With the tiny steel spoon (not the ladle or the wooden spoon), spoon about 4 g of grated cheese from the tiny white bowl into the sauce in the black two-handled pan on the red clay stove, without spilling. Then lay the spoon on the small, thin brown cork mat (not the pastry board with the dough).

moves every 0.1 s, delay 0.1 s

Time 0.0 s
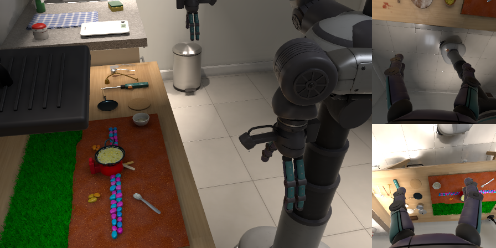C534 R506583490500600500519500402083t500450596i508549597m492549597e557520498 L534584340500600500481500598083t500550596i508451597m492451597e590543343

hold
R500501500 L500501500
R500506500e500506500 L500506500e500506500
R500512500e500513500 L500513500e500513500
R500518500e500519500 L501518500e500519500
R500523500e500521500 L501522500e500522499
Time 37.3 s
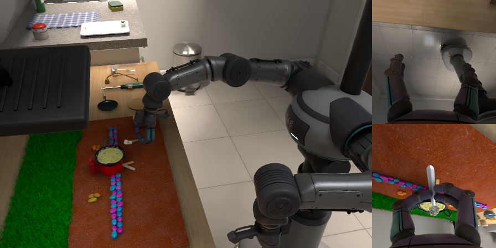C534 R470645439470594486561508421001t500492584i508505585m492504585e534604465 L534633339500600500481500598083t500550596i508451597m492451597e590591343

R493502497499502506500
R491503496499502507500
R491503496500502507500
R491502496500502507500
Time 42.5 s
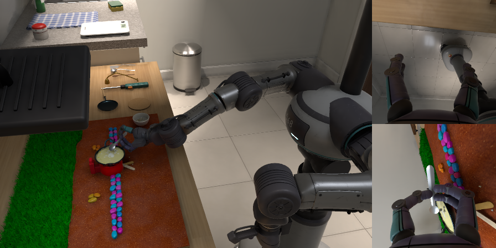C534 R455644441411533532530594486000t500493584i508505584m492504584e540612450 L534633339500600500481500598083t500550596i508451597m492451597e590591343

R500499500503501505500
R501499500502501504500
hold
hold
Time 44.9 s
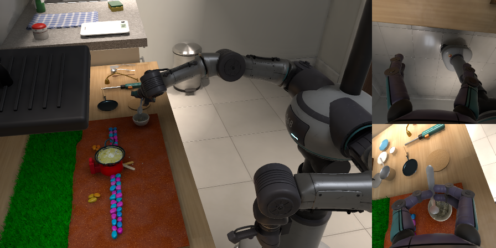C534 R467639490473565571596526512000t500493584i508505584m492504584e532605474 L534633339500600500481500598083t500550596i508451597m492451597e590591343

R500503508504501497500
hold
hold
R500500500
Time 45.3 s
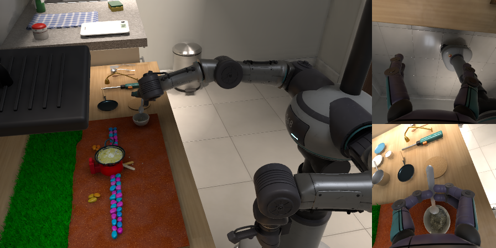C534 R467640493476562575597522512000t500493584i508505584m492504584e531608474 L534633339500600500481500598083t500550596i508451597m492451597e590591343

hold
hold
R501501500501500500500
R501503499502500500500
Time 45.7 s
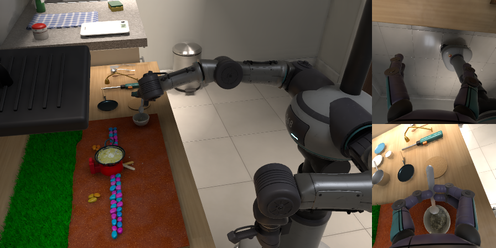C534 R467640493476562575597522512000t500493584i508505584m492504584e531608474 L534633339500600500481500598083t500550596i508451597m492451597e590591343

R502505499503501500500
R503506498505501501500
R503506498506501501500
R502506498506500501500
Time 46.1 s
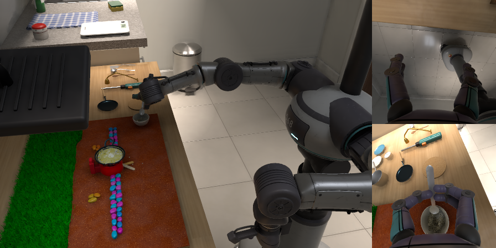C534 R468643492476557579597522513000t500493584i508505584m492504584e531610472 L534633339500600500481500598083t500550596i508451597m492451597e590591343

R501506497504500501500
R501505497
R500505499497500499500
R499506500492500498500
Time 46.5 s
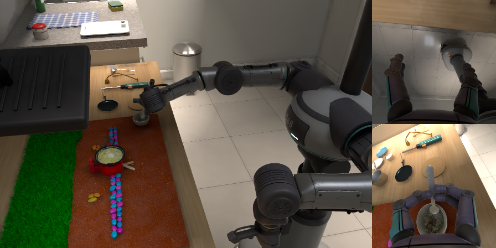C534 R468645491476554581597522514000t500493584i508505584m492504584e531612471 L534633339500600500481500598083t500550596i508451597m492451597e590591343

R499507501488500498500
R499506501486500498500
R499506501484500497500
R499505500483499497500
